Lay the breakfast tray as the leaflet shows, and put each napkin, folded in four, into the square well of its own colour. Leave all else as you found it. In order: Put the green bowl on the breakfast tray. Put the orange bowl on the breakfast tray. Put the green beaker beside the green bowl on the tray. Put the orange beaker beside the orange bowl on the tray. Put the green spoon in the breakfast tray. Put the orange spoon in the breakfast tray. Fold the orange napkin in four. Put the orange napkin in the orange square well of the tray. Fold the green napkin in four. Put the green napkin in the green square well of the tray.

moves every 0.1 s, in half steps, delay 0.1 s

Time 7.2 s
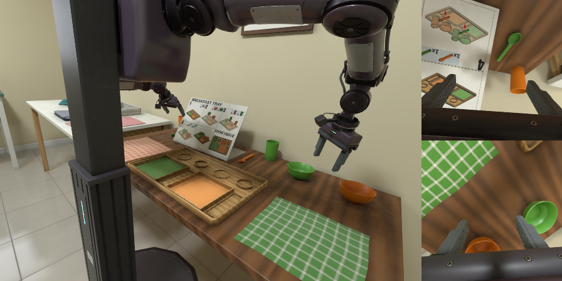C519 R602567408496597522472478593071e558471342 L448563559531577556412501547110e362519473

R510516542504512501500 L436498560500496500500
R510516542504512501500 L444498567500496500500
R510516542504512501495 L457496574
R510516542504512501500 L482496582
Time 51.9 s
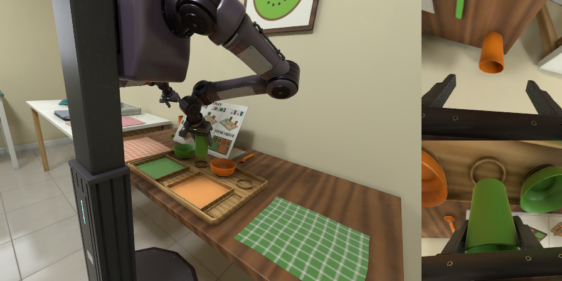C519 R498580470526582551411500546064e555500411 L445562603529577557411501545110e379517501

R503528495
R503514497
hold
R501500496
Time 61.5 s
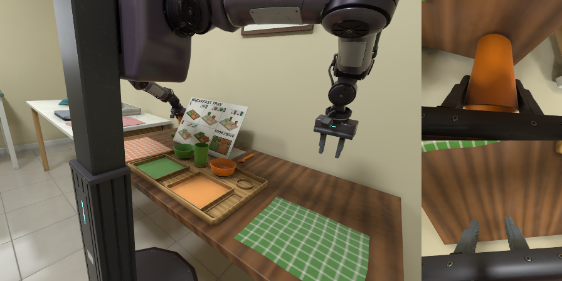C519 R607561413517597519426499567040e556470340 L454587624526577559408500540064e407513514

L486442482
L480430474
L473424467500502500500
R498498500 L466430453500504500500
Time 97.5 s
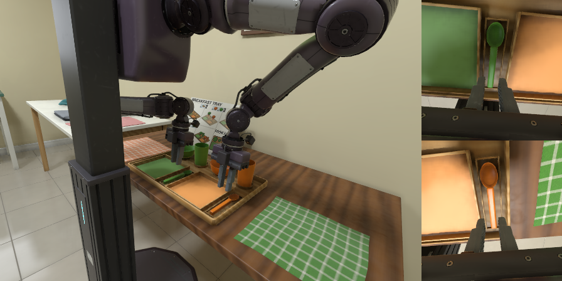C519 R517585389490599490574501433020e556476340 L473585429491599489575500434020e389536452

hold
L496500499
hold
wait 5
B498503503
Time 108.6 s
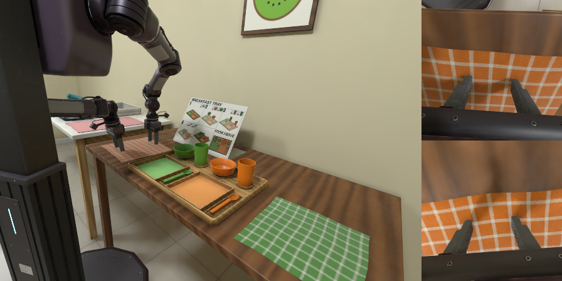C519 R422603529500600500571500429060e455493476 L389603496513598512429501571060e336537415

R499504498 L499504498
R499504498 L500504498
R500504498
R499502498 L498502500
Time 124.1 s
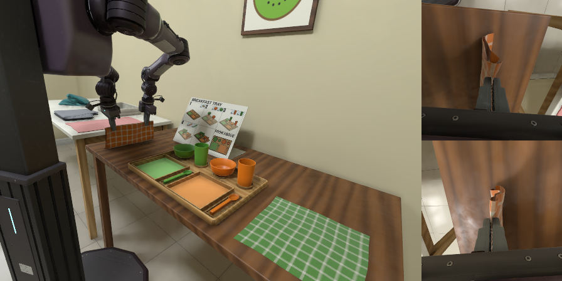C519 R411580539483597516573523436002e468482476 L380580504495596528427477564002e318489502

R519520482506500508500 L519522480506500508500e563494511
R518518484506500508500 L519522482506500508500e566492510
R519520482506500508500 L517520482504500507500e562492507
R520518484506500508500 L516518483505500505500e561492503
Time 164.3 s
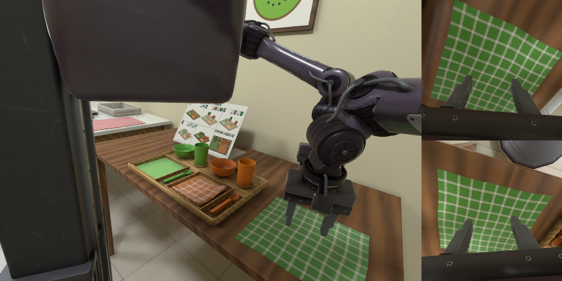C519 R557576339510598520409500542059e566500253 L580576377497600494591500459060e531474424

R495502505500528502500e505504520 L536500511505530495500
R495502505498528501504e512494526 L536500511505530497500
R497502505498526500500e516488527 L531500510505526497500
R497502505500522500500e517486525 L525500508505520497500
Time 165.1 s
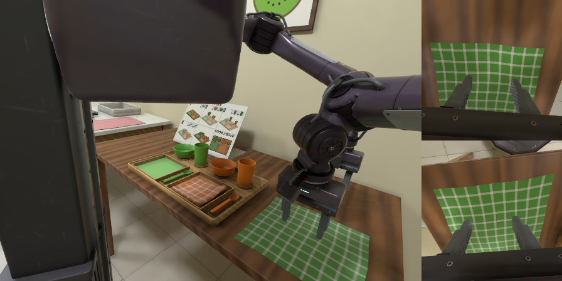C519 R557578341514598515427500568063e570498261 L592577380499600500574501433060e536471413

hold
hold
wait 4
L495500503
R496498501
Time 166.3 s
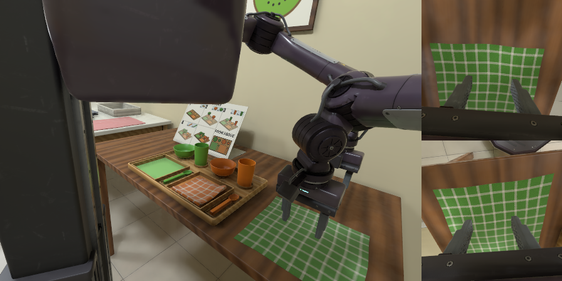C519 R556578341514598516426500568060e570498261 L592577380499600500574501433060e536471414

R500504502 L496506501
R501512504498500500500 L494514501
R501520506498498501500 L494522501
R500526508 L495528503
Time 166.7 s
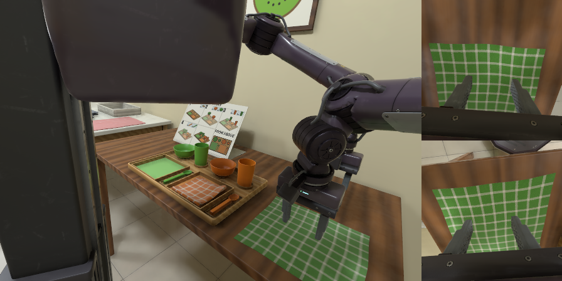C519 R557580342514598515426500567060e570499262 L591579380499600500574501433060e536473413

R501534511498498501500 L495534503500498498500
R503540511 L493540502
R503542511498498501500 L491544504500498498500
R504542509 L493546504
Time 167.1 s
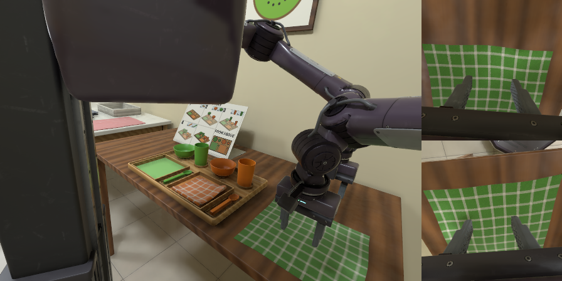C519 R558588344512598513425500566060e569503265 L591587381500600500575500434060e536478412

R502542509500498500500 L493544504498498500500
R501542506500498500500 L493542502
R499538504e495508511 L495536503
R500532502 L496530501
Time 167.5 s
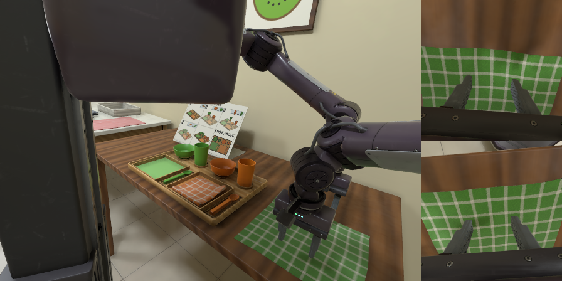C519 R559598346511599513424500565060e567505267 L590598381500600499576500435060e535485409

R498522500 L496522499
R497516497 L496516501
R496510499 L498510501
R498508500 L498508501
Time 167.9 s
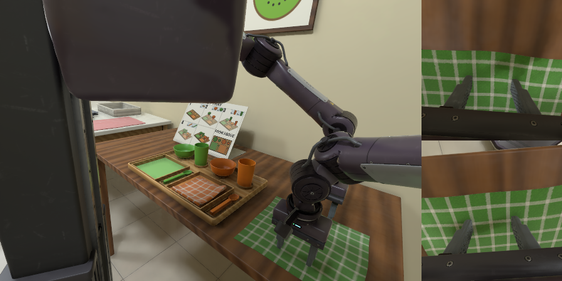C519 R559603346512599513424500565060e566507267 L590602381500600500576500435060e535488407

R498504500 L498506500
R498504500 L498504500
R498504501 L498502500
hold
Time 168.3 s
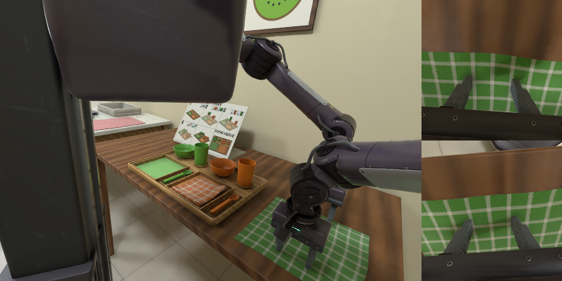C519 R559604345512599513424500565060e566507267 L590604381500600499576500435060e535489406

L496500501
R500500500
hold
hold
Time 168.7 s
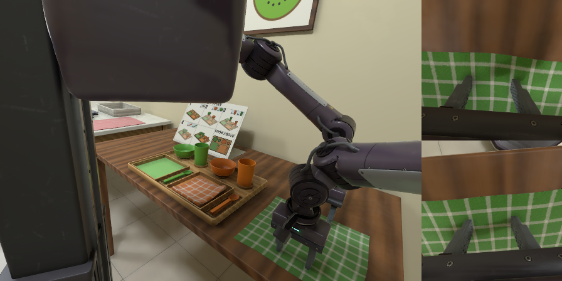C519 R559604346511599513424500565060e566507267 L590604381500600499576500435060e535489406

hold
R498502500 L498500501
R498504500 L498502500
hold
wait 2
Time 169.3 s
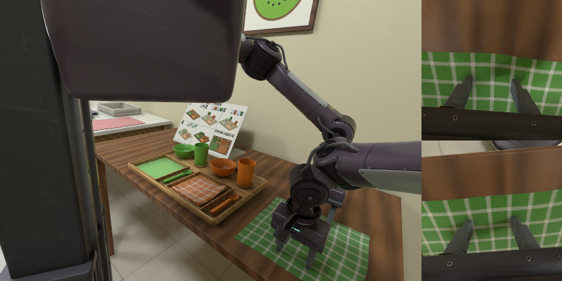C519 R559604346512598513424500565060e566507267 L590605381500600500576500435060e535489405

R498504500500500500490 L498502501500500500490
R498504500500500500490 L498502501500500498490
R498504500500500500490 L498502500500500498490
hold
R498504500500500500503 L498502500500500500503
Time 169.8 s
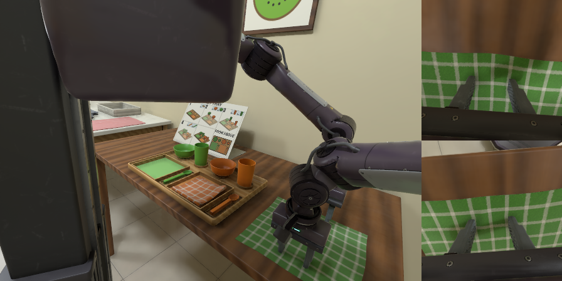C519 R559604346512598513424500565050e566507267 L590605381500600500576500435050e535489405

hold
hold
R498504500498500500490 L496502501498500500490
R498504500498500500490 L496502501498500500490
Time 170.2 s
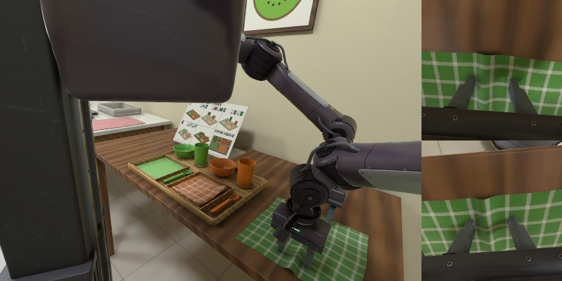C519 R559604346512598513424500565053e566507267 L590605381500600500576500435053e535489405

R498504500500500500490 L496502501500500500490
hold
hold
R498504500500500500503 L498502500500498500503
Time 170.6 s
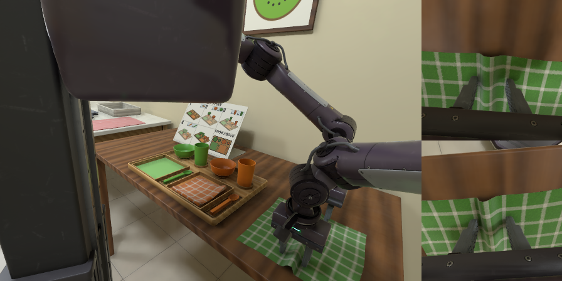C519 R559604346512598513424500565043e566507267 L590605381500600500576500435043e535489405

R498504500500500500494 L498502500500498500494
R499504498500500500490
R498504500500500500490
R498504500498500500490
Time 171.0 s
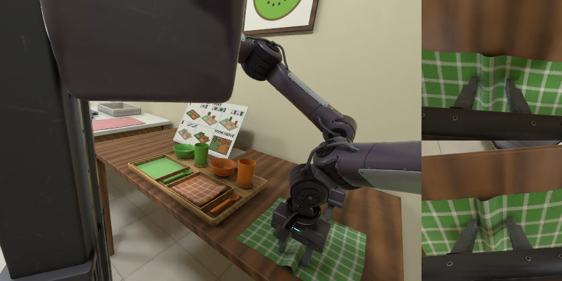C519 R559604346511598513424500565046e566507267 L590605381500600500576500435044e535489405

R498504500498500500490
R499504498500500500503
R499504498
hold
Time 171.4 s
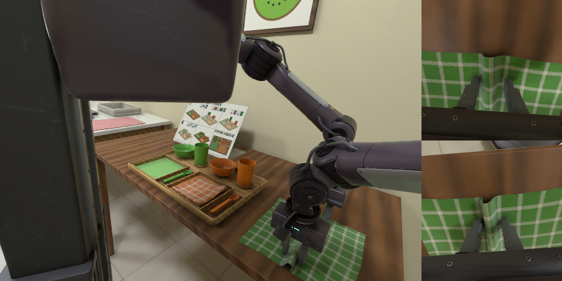C519 R559604346511599513424500565030e566507267 L590605381500600500576500435037e535489405

hold
L496502501500502500505
R499504498500500500490 L496502501500502500492
R499504498500500500490
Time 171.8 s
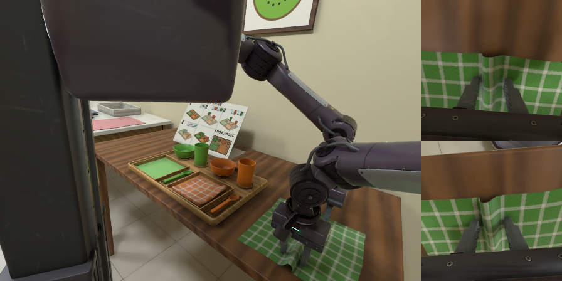C519 R559604346511598513424500565039e566507267 L590605381500600500576500435037e535489405

R498504500498500500490
hold
R498504500500500500503
hold
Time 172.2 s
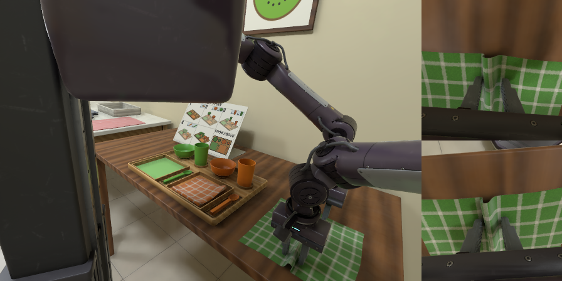C519 R559604346511599512424501565029e566507267 L590605381500600500576500435029e535489405

hold
R498504500500500500490 L496502501500500500493
R498504500500500500490
R498504500500500500490
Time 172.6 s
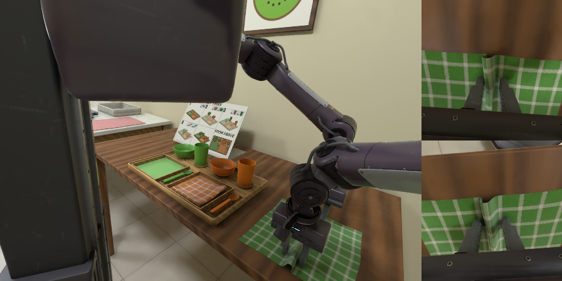C519 R559604346511599513424500565032e566507267 L590605381500600500576500435023e535489405

hold
hold
hold
R497504497500502500494 L498502501500498500493
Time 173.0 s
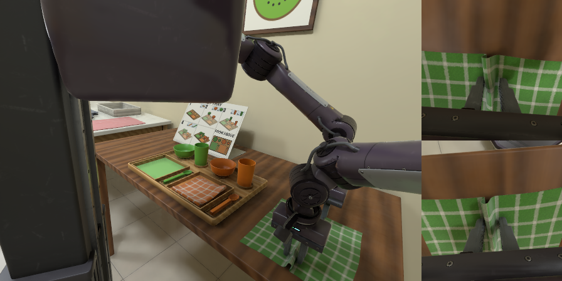C519 R559604346511599513424500565022e566507267 L590605381500600500576500435023e535489405

hold
hold
L496502499500500498504
hold
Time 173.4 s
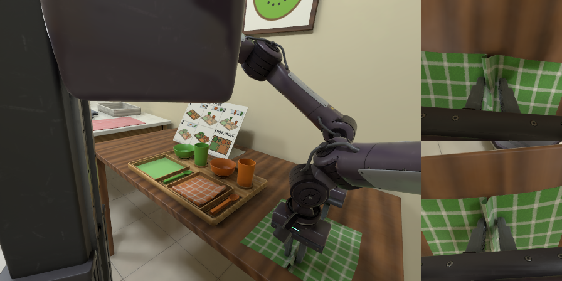C519 R559604346512598513425500566016e566507267 L590605381500600500576500435016e535489405

hold
hold
R498504500500500500493 L496502501500500500493
hold
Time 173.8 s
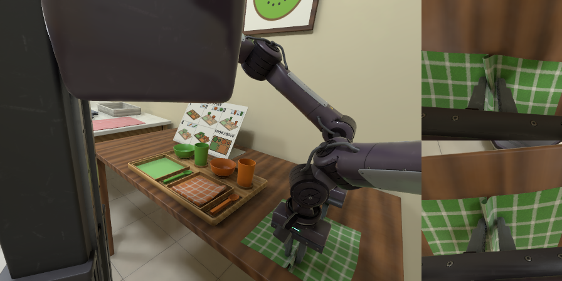C519 R559604346512598513425500566009e566507267 L590605381501600500576500435016e535489405

L496502501498500500493
hold
hold
hold
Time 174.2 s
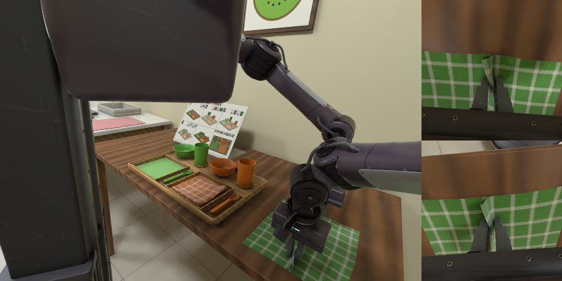C519 R559604346512598513425500566009e566507267 L590605381501600500576499435009e535489406

R496504499498500500505
hold
R498504500500498500497 L498502500500502500496
hold
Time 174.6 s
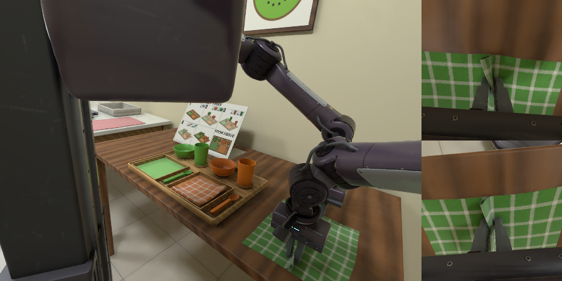C519 R559604346512599513424501565009e566507267 L590605381500600500576500435009e535489405

R498504500500500500497 L496502499500500500500
hold
hold
L498502501500500500505
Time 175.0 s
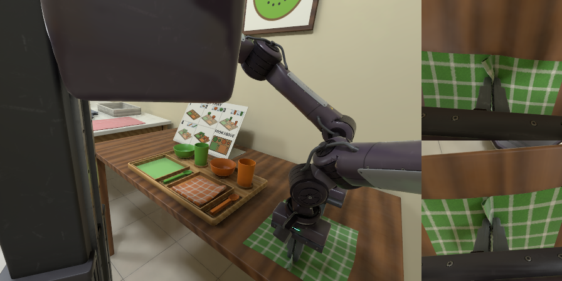C519 R559604346512599513424501565003e566507267 L590605381500600500576500435002e535489405

L498502501500500500495
hold
hold
hold
hold
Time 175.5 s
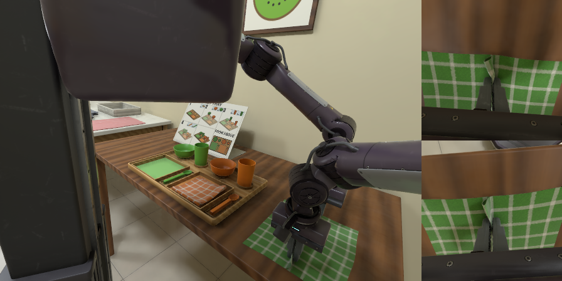C519 R559604346512598513424501565003e566507267 L590605381500600500576500435002e535489405

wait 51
R499500498 L498496500
R499492498 L498488500
R500482500500500500495 L498478500
R498474500 L498470500
R499468498500502500500e510486500 L498466500
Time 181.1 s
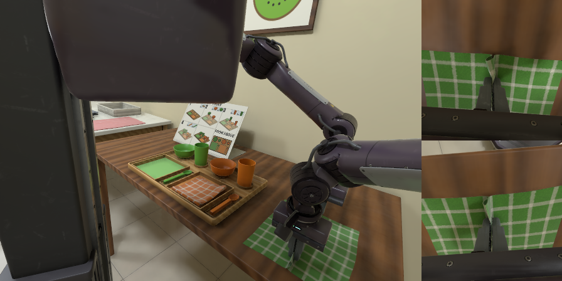C519 R559602346511599513424500565002e566506266 L590601381500600500576500435002e535486408

R498462500 L500464500
R499462498 L500462498
R500462498 L503462497500502500500
R503462497 L503464497
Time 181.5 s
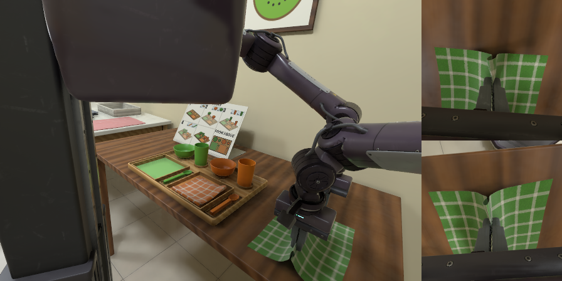C519 R559594345512599513425500566002e568503266 L591594381500600500576500435002e536481410

R505464497 L505462495498500500500
R506466493498502500500 L506464491498500500500
R506464491499502498500 L509464490499502498500
R509466488 L509466488e506478491
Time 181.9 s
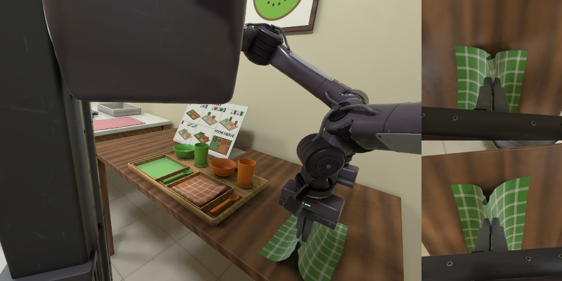C519 R561586344512599512425501567002e570500264 L593586379501600499575499434002e536477412

R512468486497500497500 L511466488499500498500
R514468487e516468504 L512466484
R513466489497502497500e520456503 L514468485499502498500
R516468485e518456500 L516470483497502497500
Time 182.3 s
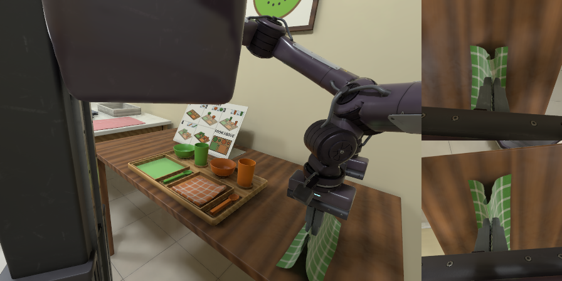C519 R564580341514598511425503566002e571496263 L595579376502600498575497434002e537473411

R516472483497502497500e517456496 L517472482
R521478481e514458493 L519476480497500497500
R524482477497500497500e511460490 L524482477497502495500
R525490475497500497500e504472484 L525490475497502495500
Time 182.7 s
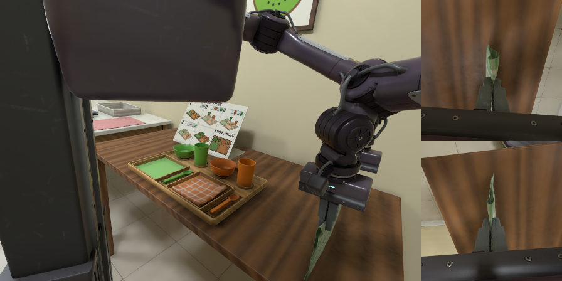C519 R568574338516598509426506567002e575487262 L600573372504600496574494433002e538471408

R525494475497502495500 L525492473497500495500
R522496477497502495500 L522498477497500497500
R519498480497500497500 L519500482497500497500
R514498487 L514498487
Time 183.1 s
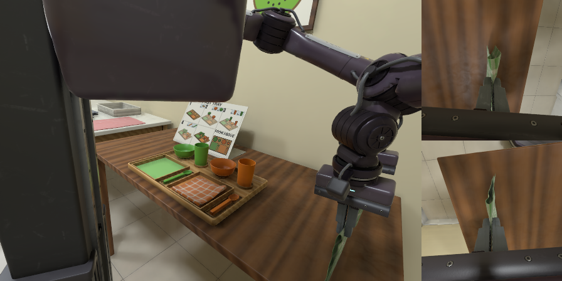C519 R574572332518598506427509568002e575482258 L606572366506600494574491433002e540472401

R508498494499500498500 L506498491
R502498499 L501498496500500498500
hold
hold
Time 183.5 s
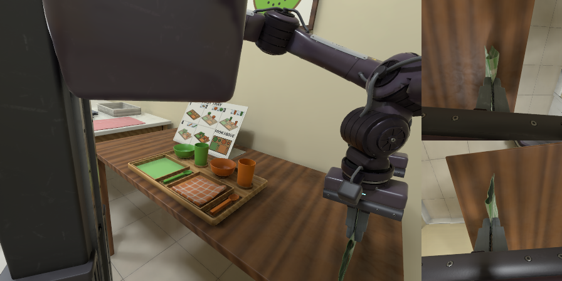C519 R576572330519598505427511568002e575482257 L609572364508599493573490433002e540472398

hold
hold
hold
hold
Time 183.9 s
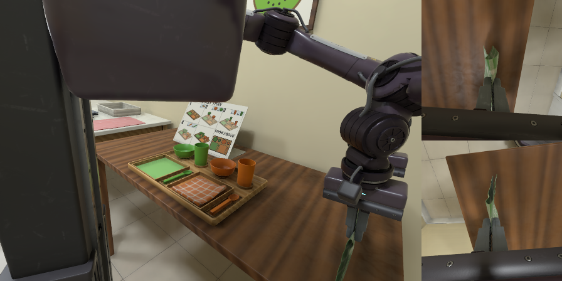C519 R576572330519598505427511568002e575482257 L609572364508599493573489433002e540472398

hold
hold
hold
hold
R493502502 L493502504499500498500
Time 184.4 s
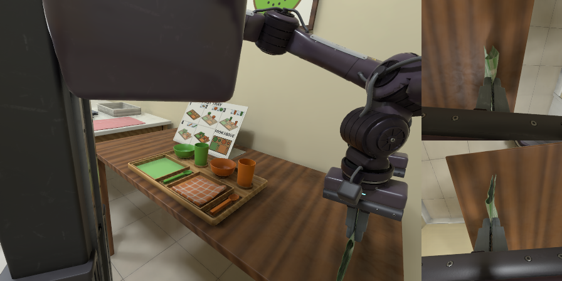C519 R576572330519598505427511568002e575482257 L609572364508599493573489433002e540472398

R490506506497500497500 L488506505497500497500
R487510509495500495500 L485510509495500497500
R485514513496500493500 L485512513495500495500
R482518514494500492500e511502546 L482516516494500492500
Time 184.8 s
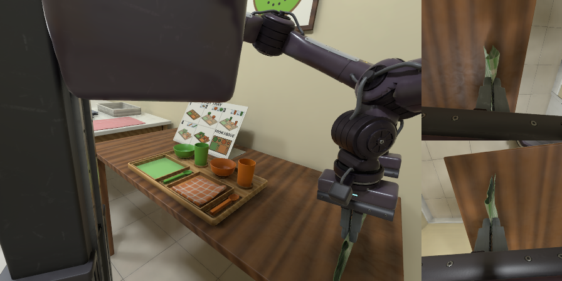C519 R575574331522598503427514567002e575483260 L607574365510599491573486433002e540473402

R480518514494500492500e513494557 L480516516492500492500
R482518516494500492500e509500556 L479518518492500492500
R482520516492500492500e506502559 L477520517494500492500
R480522516492500492500e505500565 L478522515494500492500
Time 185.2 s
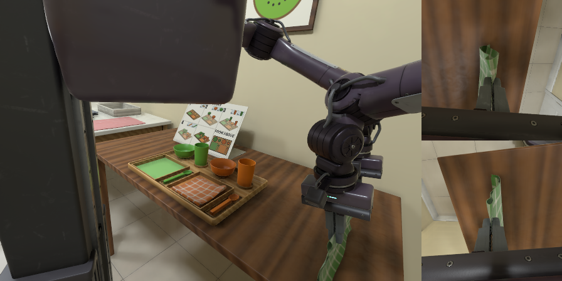C519 R571579335528596497428523566002e578484274 L603579369516597485572478434002e535475415

R480522516494500492500e500504560 L480522516494500492500
R478520515493500494500e498504559 L479520518494500492500
R477520517493500494500e494500565 L482518516494500492500
R480520516494500492500e492508560 L480522514493500494500
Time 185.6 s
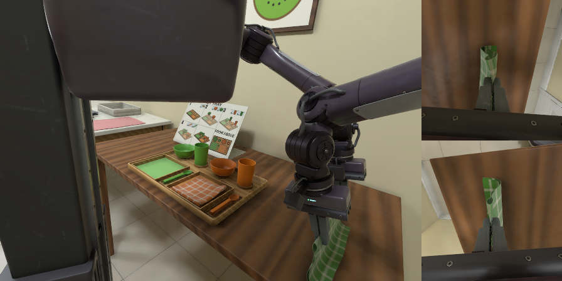C519 R567584338532594493430529565002e578484285 L599583372521596481571471435002e532478421

R480520516494500492500 L480520516493500494500
R480520516494500492500 L478520515494502492500
R480518516496500493500e483508551 L480518516494500492500
R480518516495500495500e482500555 L480520516496500493500
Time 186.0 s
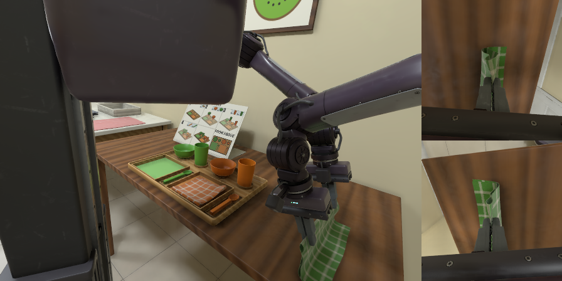C519 R563589342538592488432536563002e574488300 L595589376526593475569464437002e525481430

R480518516495500495500e479508551 L480520516495500495500
R480518516495500495500e475518543 L479520518495500495500
R480518516495500495500 L479518518495500495500
R478518515495500495500 L479518518495500495500
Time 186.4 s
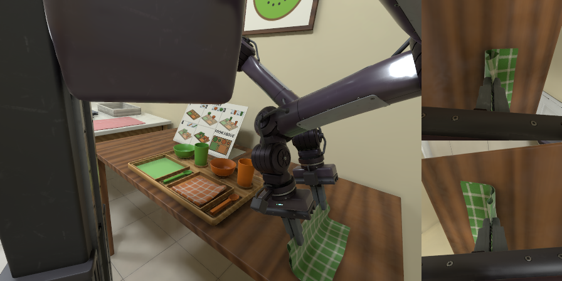C519 R559594346541590485433541562002e569491310 L591593381530591472567459438002e520484435

R475518517495500495500 L476518515495500495500
R477516517497500495500 L476516515496500493500
R479516518497500495500 L477514519495500495500
R479514518497500495500 L477514519497500495500
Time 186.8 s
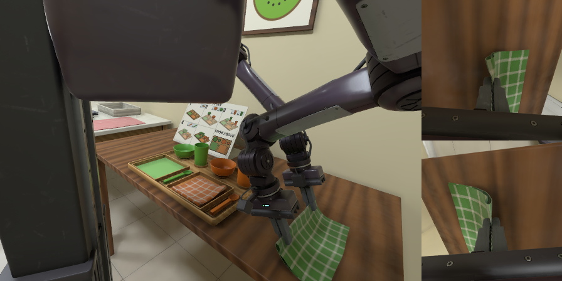C519 R554597350544588482435545561002e564495316 L586597384534589469566455440002e516486438

R480514516497500495500e468508537 L477514517497500495500
R480514514497500495500e469504536 L480514514497500497500
R485510513497500497500e473504526 L485512513497500497500
R488508507499500498500e479504518 L490508508
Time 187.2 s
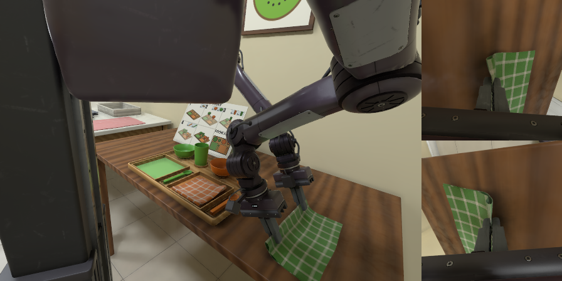C519 R550601354547586479436550559002e556497325 L582601389536587466564451441002e511488442

R489506503 L490506506499500498500
hold
hold
hold
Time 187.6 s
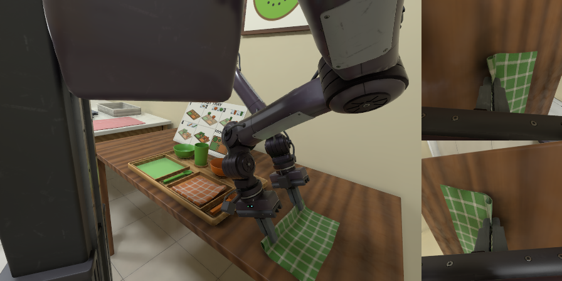C519 R549602355548585479437550559002e554498327 L581602390537586466564449442002e509488443

hold
R499498498498500500500
L501498496
hold
hold
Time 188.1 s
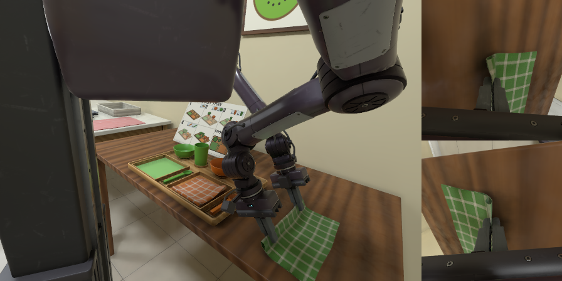C519 R549602355548585478437551559002e554498327 L581602390537586466564450442002e510488443

hold
R499500498502500500518 L499498496500500500518
hold
L499498498
hold
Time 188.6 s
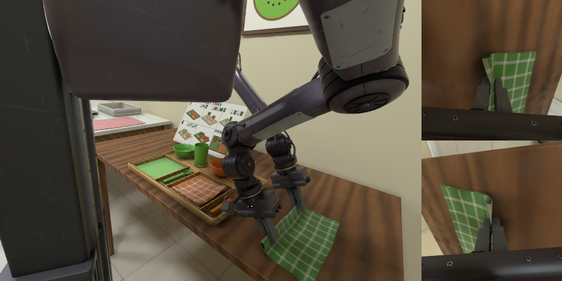C519 R549602355548585479437550559002e554498327 L581602389537586466564450442014e510488443

hold
hold
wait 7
R501498496
hold
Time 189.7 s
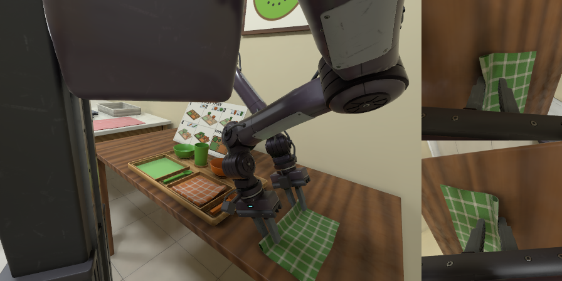C519 R549602355548585479437550559020e554498327 L581602389537586466564449442020e510488443

hold
hold
R494498501 L496496501501500502500
R488496505503500503500 L490496506503500503500
R485492509505500505500 L485492509505500505500
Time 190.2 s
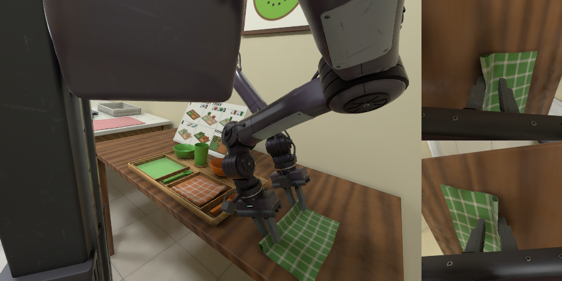C519 R548602355547586479436550559020e554498327 L581601390536587466564451441020e510488443

R485490511506500508500 L483490512508500508500
R480488516510500511500 L482486516510500509500
R477484517512500511500 L479484518512500511500
R477480517511500513500 L477478517513500514500
